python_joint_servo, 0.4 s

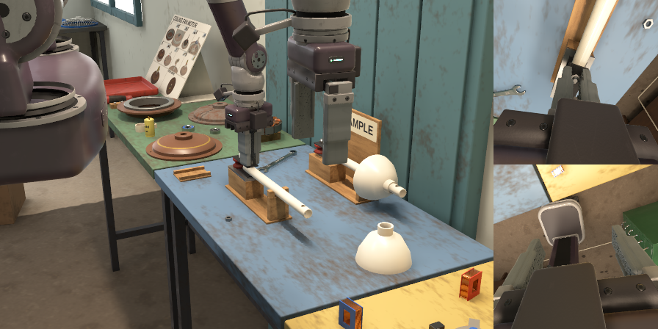R joints 0 19 16 116 0 30 0, 397 -191 1134, 0 0 -100, 0 -100 0, 94. L joints 24 57 31 66 0 25 -95, 463 365 913, 0 0 -100, -95 -32 1, 13. Torso joints 889. Camera 125 -855 1368, 25 90 -35, 96 -27 -2
right.servo_j([0.009, 0.325, 0.273, 2.017, -0.002, 0.527, -0.007])
right.gripper.move(0.094)
left.servo_j([0.413, 0.997, 0.547, 1.159, 0.004, 0.441, -1.663])
left.gripper.move(0.013)
torso.move(0.889)

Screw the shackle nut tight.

left.servo_j([0.412, 0.998, 0.547, 1.158, 0.003, 0.443, -1.668])
left.gripper.move(0.028)
